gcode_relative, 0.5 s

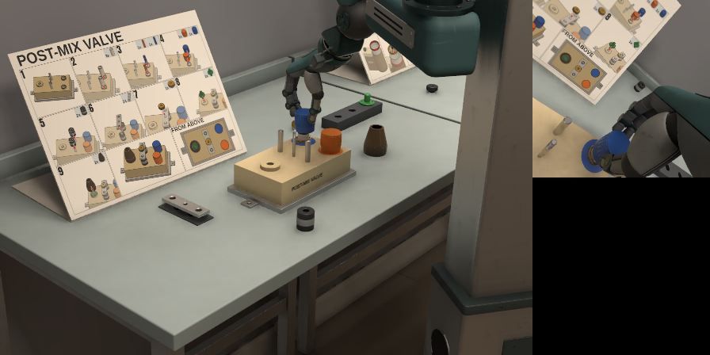R 430 198 115, 0 0 -100, 90 44 0, 31, tips 15 24 124, 21 69 125, 4 71 125. Base. Camera -1076 645 731, 87 -22 -43, -24 -97 1

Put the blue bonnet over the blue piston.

G91 G1 X-0.1 Y0.8 Z-16.1 A0.0 B0.0 C0.0 S15.6
